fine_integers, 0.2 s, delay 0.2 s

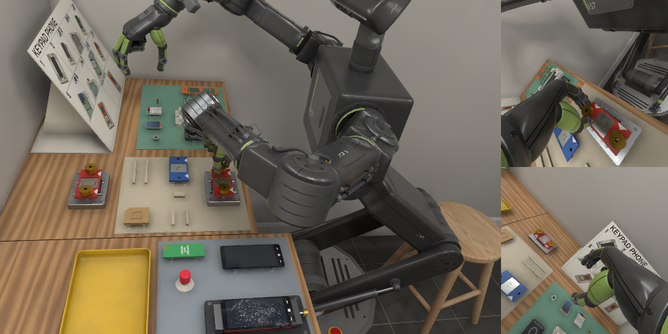R 532 -1 221, 0 0 -100, 94 35 0, 62, tips 15 8 124, 24 85 125, 7 85 125, -10 41 66, -21 39 60. L 337 125 44, 0 1 -100, 33 94 0, 18, tips 15 -29 124, 24 -63 126, 6 -62 125, -10 -41 57, -21 -41 52. Camera 373 933 656, -11 -79 -60, -99 4 12
53159,-79,22055,17953,25776,-10,6238,1537,798,12405,2383,8526,12531,653,8544,12495,-1003,4062,6588,-2140,3915,5953,33671,12467,4425,-5310,-30929,-74,1784,1484,-2931,12419,2404,-6260,12570,644,-6170,12520,-966,-4129,5747,-2126,-4096,5218

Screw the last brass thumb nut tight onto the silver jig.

53110,-76,22105,17947,25778,-8,6273,1549,766,12406,2378,8487,12531,650,8562,12498,-1002,4062,6597,-2113,3923,5899,33606,12498,4406,-13727,-28222,-25,262,1675,-4345,11997,2236,-5354,12245,644,-5470,12220,-1012,-4366,5559,-2116,-4158,5079
